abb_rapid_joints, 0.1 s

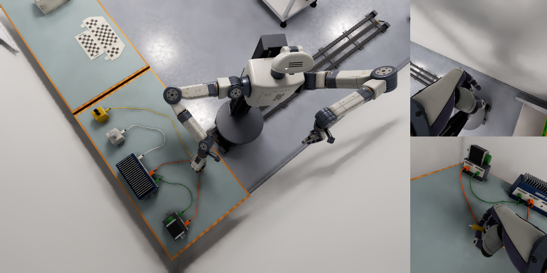R joints 29 91 -46 124 40 -62 108, 476 -444 26, 24 19 -95, 62 -79 0, 1, tips 17 36 106, 18 58 107, 7 45 63, -11 43 56, -22 42 51. L joints 152 36 -121 122 120 -82 159, 419 126 276, 20 -47 -86, -14 -88 45, 13, tips 15 -27 124, 15 -67 126, 7 -43 74, -10 -40 66, -21 -39 59. Torso joints 640. Base. Camera 609 -509 1450, -23 8 -97, 12 99 5
T_ROB_R: MoveAbsJ [29.0,91.0,-45.9,123.7,39.9,-62.1,107.9], vmax, fine, tool0;
T_ROB_R: g_MoveTo 1.2;
T_ROB_R: Set_thumb [17.0,35.5,105.6];
T_ROB_R: Set_index [18.4,58.3,106.9];
T_ROB_R: Set_middle [6.6,45.2,62.5];
T_ROB_R: Set_ring [-10.5,42.6,56.0];
T_ROB_R: Set_little [-22.0,41.7,51.3];
T_ROB_L: MoveAbsJ [151.9,36.0,-120.7,121.7,119.9,-81.5,159.0], vmax, fine, tool0;
T_ROB_L: g_MoveTo 12.9;
T_ROB_L: Set_thumb [15.3,-27.2,124.4];
T_ROB_L: Set_index [14.8,-66.7,125.5];
T_ROB_L: Set_middle [6.7,-43.4,73.7];
T_ROB_L: Set_ring [-9.8,-40.2,65.9];
T_ROB_L: Set_little [-21.3,-38.8,59.4];
Set_torso [639.6];
Set_base [0.0,0.0,0.0];

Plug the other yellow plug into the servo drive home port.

T_ROB_R: MoveAbsJ [29.1,91.1,-45.7,123.6,40.3,-62.1,107.6], vmax, fine, tool0;
T_ROB_R: g_MoveTo 0.0;
T_ROB_R: Set_thumb [17.8,41.9,103.1];
T_ROB_R: Set_index [19.5,52.7,103.9];
T_ROB_R: Set_middle [6.6,44.7,62.9];
T_ROB_R: Set_ring [-10.7,42.9,55.6];
T_ROB_R: Set_little [-21.3,40.9,51.6];
T_ROB_L: g_MoveTo 12.1;
T_ROB_L: Set_thumb [15.6,-26.7,124.5];
T_ROB_L: Set_index [15.2,-66.5,125.6];
T_ROB_L: Set_middle [5.8,-43.2,73.3];
T_ROB_L: Set_ring [-9.9,-40.2,65.8];
T_ROB_L: Set_little [-21.0,-38.8,59.4];
Set_base [0.1,-0.2,0.0];
